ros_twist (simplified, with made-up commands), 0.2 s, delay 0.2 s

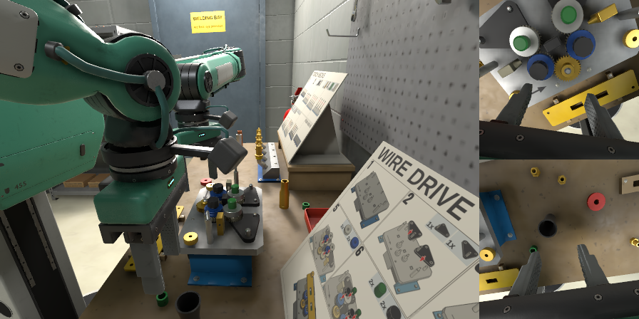R 534 -188 163, 0 0 -100, 21 -98 0, 48. L 460 72 145, 0 0 -100, -46 -89 0, 70. Base. Camera 693 -382 379, -27 90 -36, 96 27 -4

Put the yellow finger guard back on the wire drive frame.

right_twist: {linear: {x: 0.000, y: 0.000, z: 0.000}, angular: {x: 0.00, y: 0.00, z: 0.00}}
right_gripper: {position: 0.048}
left_twist: {linear: {x: -0.091, y: -0.045, z: -0.065}, angular: {x: -0.02, y: 0.03, z: 1.96}}
left_gripper: {position: 0.070}
cmd_vel: {linear: {x: 0.000, y: 0.000}, angular: {z: 0.00}}
